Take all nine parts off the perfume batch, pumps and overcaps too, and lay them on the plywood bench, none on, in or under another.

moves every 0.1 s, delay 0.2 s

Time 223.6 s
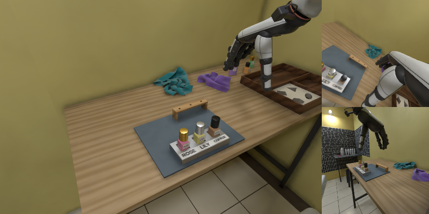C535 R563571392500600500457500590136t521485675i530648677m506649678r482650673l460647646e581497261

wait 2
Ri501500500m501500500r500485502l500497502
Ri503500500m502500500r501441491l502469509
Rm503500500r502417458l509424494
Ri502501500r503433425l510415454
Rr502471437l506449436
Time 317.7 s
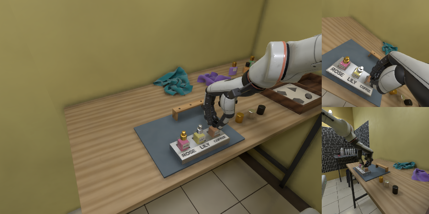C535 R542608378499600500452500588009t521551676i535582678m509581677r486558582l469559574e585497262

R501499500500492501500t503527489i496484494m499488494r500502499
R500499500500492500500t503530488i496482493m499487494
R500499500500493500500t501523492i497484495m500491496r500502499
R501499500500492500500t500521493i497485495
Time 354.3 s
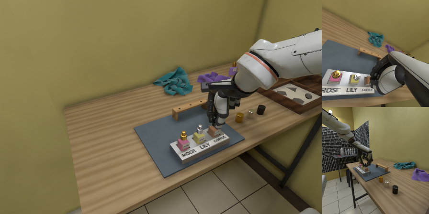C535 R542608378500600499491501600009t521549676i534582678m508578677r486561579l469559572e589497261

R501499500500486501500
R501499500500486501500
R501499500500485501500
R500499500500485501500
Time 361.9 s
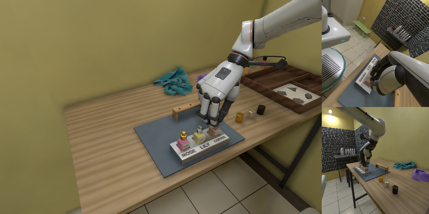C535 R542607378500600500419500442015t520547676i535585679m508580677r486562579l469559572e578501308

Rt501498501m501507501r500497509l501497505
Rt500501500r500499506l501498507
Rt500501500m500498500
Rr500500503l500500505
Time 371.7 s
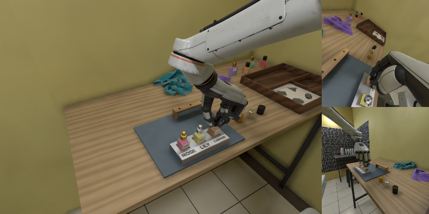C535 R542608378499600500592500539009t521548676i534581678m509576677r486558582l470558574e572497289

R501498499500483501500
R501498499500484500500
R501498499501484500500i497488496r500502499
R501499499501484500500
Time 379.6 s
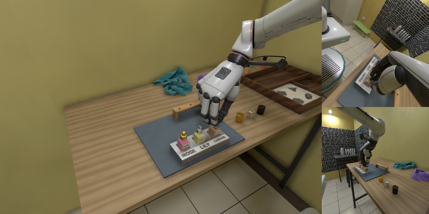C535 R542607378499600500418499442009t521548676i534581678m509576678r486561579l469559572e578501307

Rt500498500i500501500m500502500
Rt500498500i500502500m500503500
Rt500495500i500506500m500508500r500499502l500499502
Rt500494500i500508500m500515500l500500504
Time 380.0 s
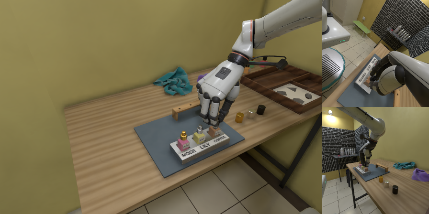C535 R542607378499600500418500442014t521545677i534583678m509578678r486561579l469559572e578501307

Rt500497500i499506500m500511500r500497508l500499505
Rt500501500i499502500m500505500r500498505l501497508
Rr500496506
Rr500498505l501498504
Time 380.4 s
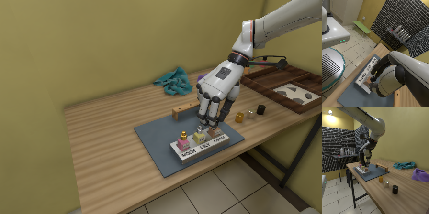C535 R542607378499600500418500442030t521540677i534591678m509592678r486558585l468558577e578501307

Rl501500503
Rr500500503
Rr500501502
Rr500501502
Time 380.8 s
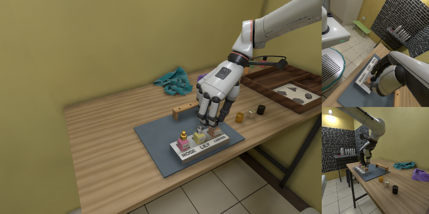C535 R542607378499600500418500442028t521542677i533591678m509591678r486556591l470556584e578501307

R501500500500503500500r500501502
R501500500500507500500
R501499500500512500500
R501499499500515500500
R501499499500516500500
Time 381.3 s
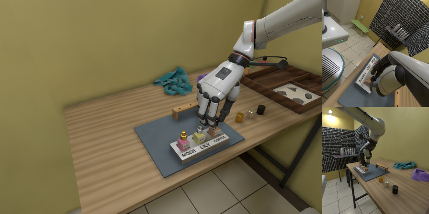C535 R542607378500600500416500446028t521542677i533591678m509591678r486557594l470556584e578500307

R501499499500517500500
R501498500501517501500
R501499499501516501500
R501499499501517500500
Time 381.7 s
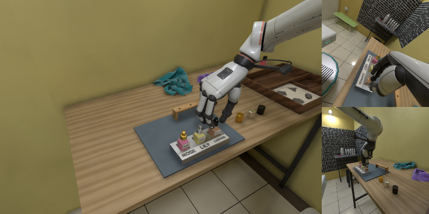C535 R542607378500600499405500468028t521542677i533591678m509591678r486557594l470556584e580499301

R500499499501517500500
R500499498500517500500
R500500498500516500500
R500499499501516500500
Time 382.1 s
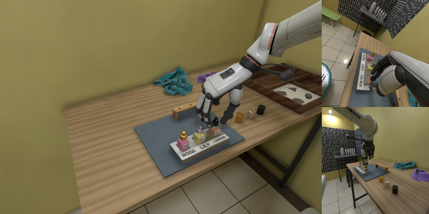C535 R542607378500600499400500494028t521542677i533591678m509591678r486557594l470556584e581497293

R501499499501516500500
R501499499501516500500
R500500499501516500500
R500499499501517500500
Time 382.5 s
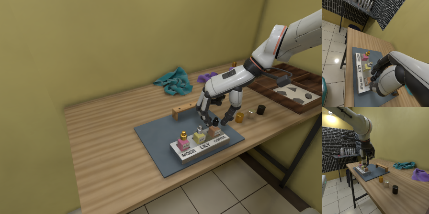C535 R542607378499600498402500519028t521542677i533591678m509591678r486557594l470556584e581496285

R500499499501516500500
R501499500501516500500
R501500500501516500500
R500499500501517500500
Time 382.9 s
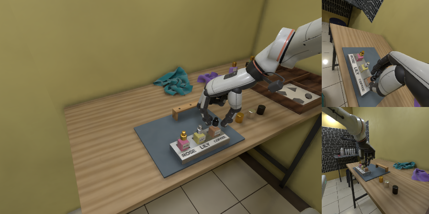C535 R542607378499600499410500543028t521542677i533591678m509591678r486557594l470556584e582495277

R500499499501517500500
R500499499500516500500
R500499499500516500500
R500499500500516499500
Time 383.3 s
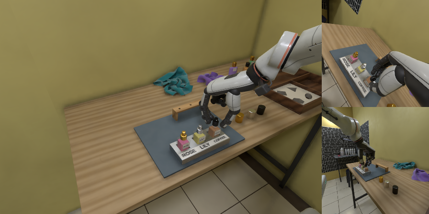C535 R542607378499600499424500565028t521542677i533591678m509591678r486557594l470556584e582496269

R501499499501516499500
R501499500501516499500
R500499499500516500500
R500500500500516500500
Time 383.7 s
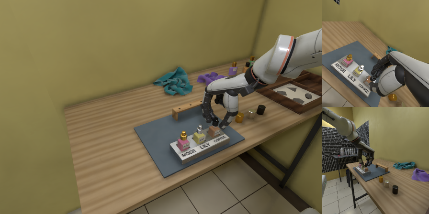C535 R542607378499600499442500582028t521542677i533591678m509591678r486557594l470556584e584496263

R500500500500516499500
R500500499500515499500
R500499500500514499500
R500500500500515500500
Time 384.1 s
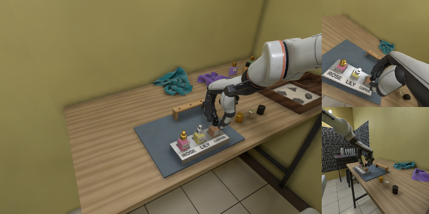C535 R542607378499600499464500593028t521542677i533591678m509591678r486557594l470556584e587497260

R500500500500516500500
R500500499500516499500
R501499500500516499500
R501500500500517499500
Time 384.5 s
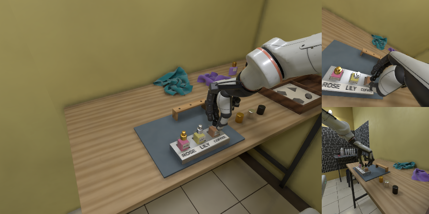C535 R542607378498600499486501599028t521542677i533591678m509591678r486557594l470556584e589497260

R500500500500517499500
R500500500500517499500
R500500500500517500500
R500500500500517500500
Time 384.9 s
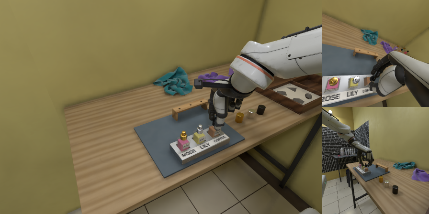C535 R542607378498600500515500599028t521542677i533591678m509591678r486557594l470556584e589497264

R500500500499516499500
R500500500499516499500
R500500500499517499500
R500500499499517500500
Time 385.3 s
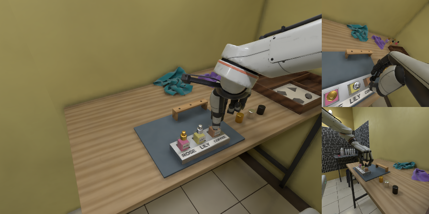C535 R542607378498600501536500593028t521542677i533591678m509591678r486557594l470556584e588496268

R500501499499516500500
R501501500499516500500
R501501500499516500500
R501500500499516499500
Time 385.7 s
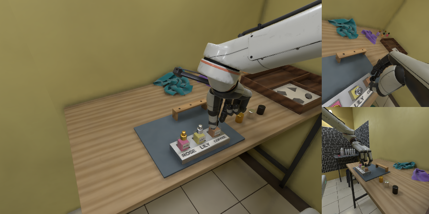C535 R542607378498600501559500581028t521542677i533591678m509591678r486557594l470556584e584495274

R500500500499517499500
R500500500499517500500
R500500500499516500500
R501500500500516500500
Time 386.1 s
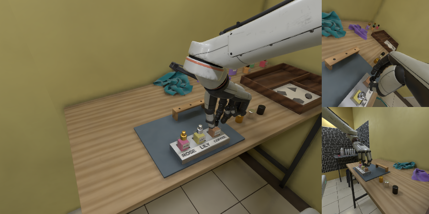C535 R542607378499600501577500563028t521542677i533591678m509591678r486557594l470556584e578496281

R501500500500516500500
R500500500499514500500
R500500500499511500500
R501500500499507500500
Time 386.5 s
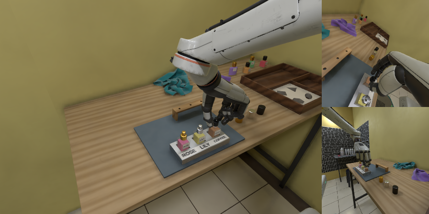C535 R542607378499600501591501542028t521542677i533591678m509591678r486557594l470556584e573496287

hold
hold
R501500499500500500500
hold
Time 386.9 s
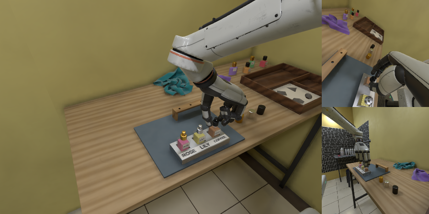C535 R542607378499600500595501531028t521542677i533591678m509591678r486557594l470556584e571497290

hold
Rt500505500i500494500m500495500
hold
Rt500505500i500494500m500495500
Rt500505500i500494500m500495500
Rt500499500i500494500m500495500
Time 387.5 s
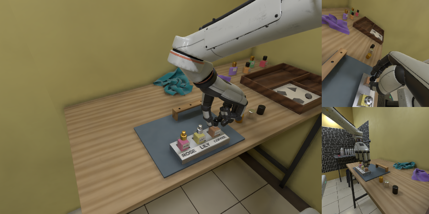C535 R542607378499600500595501531020t521545677i533586678m509587678r486557594l470556584e571497290

Ri500499500m500495500
Ri500500499m500495500
Rm500495500
Rm500495500
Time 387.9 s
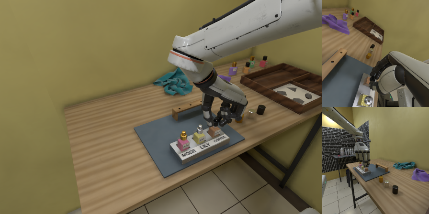C535 R542607378499600500595501531015t521545677i534582679m509581678r486557594l470556584e571497290

Rt500505499i500498499m500499499
Rt501510498i499496499m500498498r500501497l500500498
Rt501511497i499496499r500500496l501500496
Rt501511497i499494499m499496498r500500496l501501496
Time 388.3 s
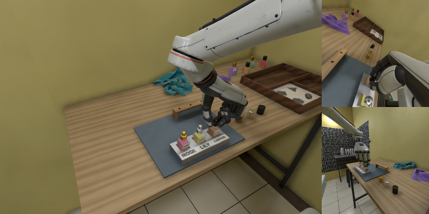C535 R542607378499600500595501531013t521545677i534582678m509577678r486557594l470556584e571497290

Rt501512497i499493498m499494498r500500496l501501496
Ri498492497m499494497r500500496l501501497
Rt501513496i498492497r500501496l501501497
Rm500495498r500501496l500501497
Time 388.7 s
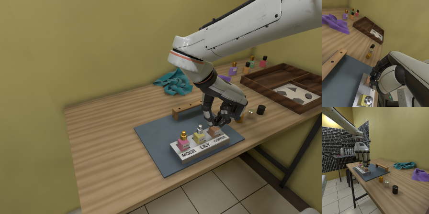C535 R542607378499600500595501531010t521548676i534582678m508577678r486557589l470557580e571497290

R501499500500499500500r499501496l500501497
R501499500500495500500
R500499500500491500500r499501497l500501497
R500499499501487500500
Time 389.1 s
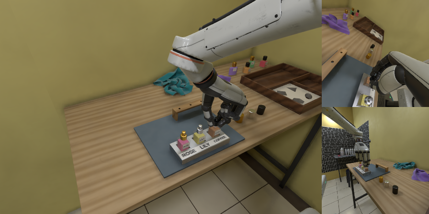C535 R542607378499600500595501532009t521548676i534581678m508576677r486558584l470558576e571497290

R500498499501484500500m500496498r500502498l500501498
R501499499500483500500t501514496i498491497
R501499500500484501500t501516496i498490497m500495498r500502499
R501498500501484501500t501517495i498489497m500494497
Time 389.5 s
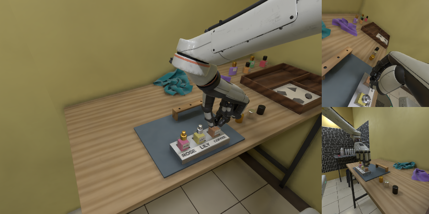C535 R542607378499600500587501549009t521548676i534582678m508576677r486559581l469559573e574496286

R501498499501483500500t501518495i498489496m500493497
R501499499501484500500
R501499500501484501500
R501499500500484501500
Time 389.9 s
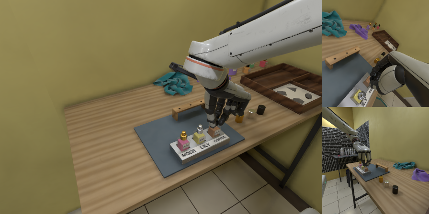C535 R542607378499600500572501569009t521548676i534581678m509576677r486561580l469560572e580495280

R501499499500484500500
R500499499501483500500
R500498500501484501500
R501498500501484501500
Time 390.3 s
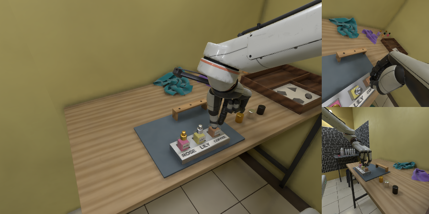C535 R542607378499600499553501585009t520548676i534581678m509576677r486561580l469560572e584496273

R501499500500484500500t503518494i497489496
R501499500500484500500
R501499500501484501500
R501499500501483501500
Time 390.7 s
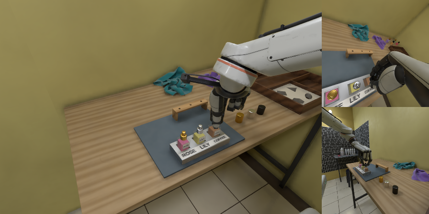C535 R542607378499600500529501596009t520548676i534581678m509576677r486561580l469560572e588496267

R501499499500483500500
R501499500500484501500
R501499500500484501500
R501499500500484501500
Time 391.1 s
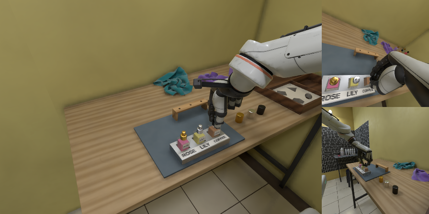C535 R542607378500600499504501600009t521548676i534581678m509576677r486561580l469560572e589497262

R500499500500484501500
R501500500501484501500
R501500500501485500500
R501499500500486500500
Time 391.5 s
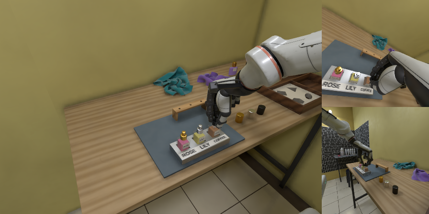C535 R542607378499600499479501598009t521548676i534581678m509576677r486561580l469560572e588497260

R500499500499485501500
R500500500500484501500
R501500499500484501500
R501499499500483501500
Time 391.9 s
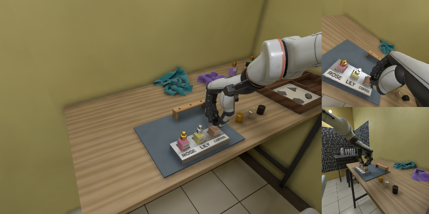C535 R542606378500600500457500590009t521548676i534581678m509576677r486561580l469560572e586497260

R500499500500483501500
R500500500499484500500
R500500500499484500500
R500499500500483501500
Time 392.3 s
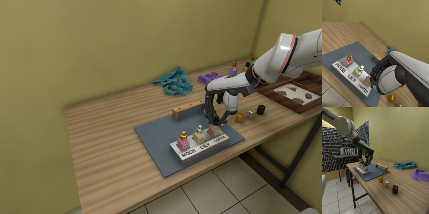C535 R542606378499600500436499577009t521548676i534581678m509576677r486561580l469560572e584496264

R500500500500483501500
R501500500499483500500
R500500500499483500500
R501500499499484500500
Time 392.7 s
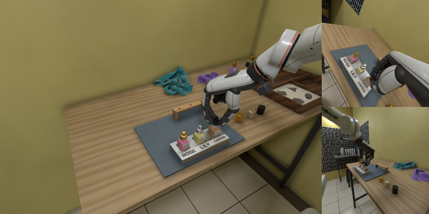C535 R542606378499600500419499558009t521549676i534581678m509576677r486561580l469560572e582496270

R501500499499484500500t504518495i498488496m499494498
R500499500500484501500
R500500501500484500500
R501500500499483500500
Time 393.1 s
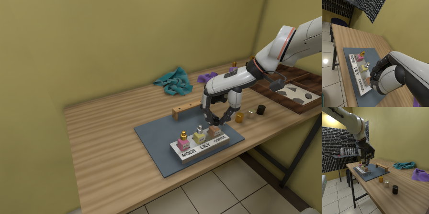C535 R542606378500600500407500535008t521549676i534581678m509576677r486561580l469560572e581495278

R501500500499483500500
R501500500499484500500i496487495m500495497
R500499499499484500500
R500499499499484500500
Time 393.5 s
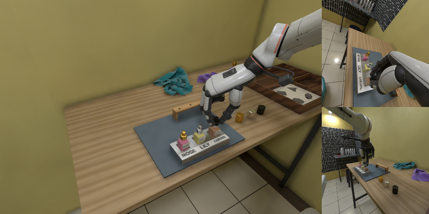C535 R542606378499600500401499510008t521549676i535582678m508575678r486561580l469560572e581496287

R500499500499484500500
R500500500500483500500
R500500500500483500500
R500500500499484500500m500497498
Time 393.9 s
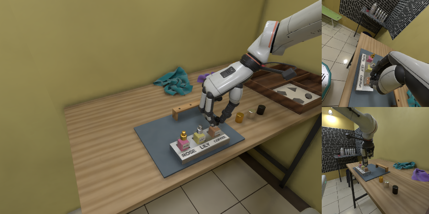C535 R542606378499600500401499486008t522549677i534582678m508575677r486561580l469560572e580497294

R500500500499484500500
R500500499499484499500
R500499499500484499500
R500499500500487500500
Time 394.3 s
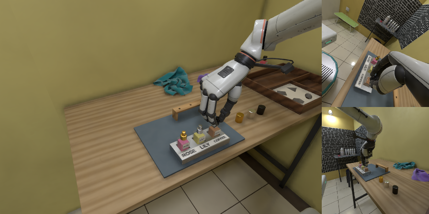C535 R542606378499600500408499461008t522549677i534582678m508575677r486561580l469560572e579499302

R501499500499490500500
hold
hold
R500500499500500500500t502515495m500498499
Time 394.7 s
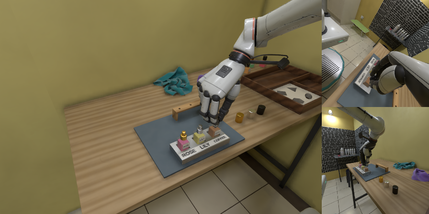C535 R542606378499600500418499443008t522549676i534582678m508575677r486561580l469560572e578500307

Rt501511497i498488496m500499500r500501499
hold
Ri498489496
Rt503512497
